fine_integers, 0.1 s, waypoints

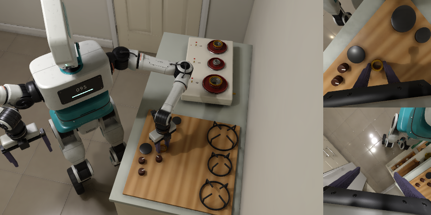R 330 -292 283, 0 0 -100, 0 100 0, 128. L 430 256 26, 0 0 -100, -16 99 0, 45. Base. Camera 1138 -163 1452, -52 30 -80, 50 87 0
33014,-29159,28292,4,31413,0,12800,42993,25602,2599,-2535,31298,-63,4507,0,0,0

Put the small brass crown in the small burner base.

32947,-29234,28288,4,31413,2,12800,42782,25839,4499,-2682,31342,-11,3714,2,-6,-3
